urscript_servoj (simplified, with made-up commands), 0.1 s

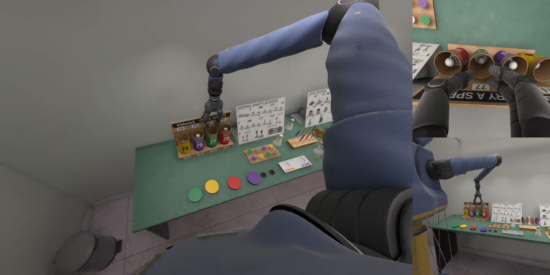R joints 110 40 -126 105 -64 9 63, 755 -268 253, 0 2 -100, 0 100 2, 29, tips 0 -26 177, 15 25 178, -15 26 178. Torso joints 827. Base. Camera 133 -30 860, 63 -20 -75, -30 -95 0
servoj([1.9274, 0.6984, -2.1964, 1.8399, -1.1108, 0.1619, 1.0926])
rq_move(206)
set_thumb([0.000, -0.026, 0.177])
set_index([0.015, 0.025, 0.178])
set_middle([-0.015, 0.026, 0.178])
set_torso([0.827])
set_base([0.000, 0.000, 0.0000])

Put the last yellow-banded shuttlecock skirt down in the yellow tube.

servoj([1.9261, 0.6969, -2.1999, 1.8395, -1.1070, 0.1605, 1.0935])
set_middle([-0.015, 0.025, 0.178])
set_torso([0.851])
